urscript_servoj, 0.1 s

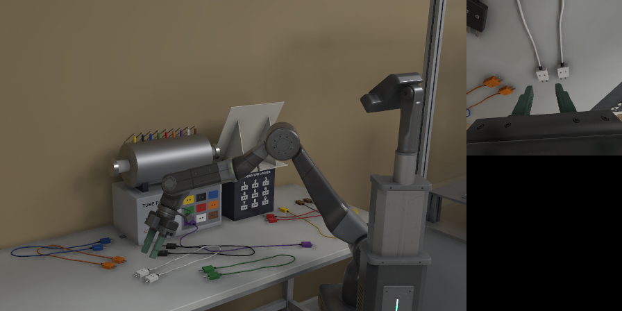R joints -85 47 59 25 54 -55, 97 688 72, -31 39 -87, -77 -63 -1, 39. Torso joints 330. Base. Camera -1393 466 781, 97 -3 -25, -2 -100 1
servoj([-1.4914, 0.8191, 1.0267, 0.4334, 0.9461, -0.9602])
rq_move(164)
set_torso([0.330])
set_base([0.000, 0.000, 0.0000])

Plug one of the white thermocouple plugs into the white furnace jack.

servoj([-1.4851, 0.8397, 1.0015, 0.4621, 0.9722, -1.0206])
set_base([0.000, 0.000, -0.0001])
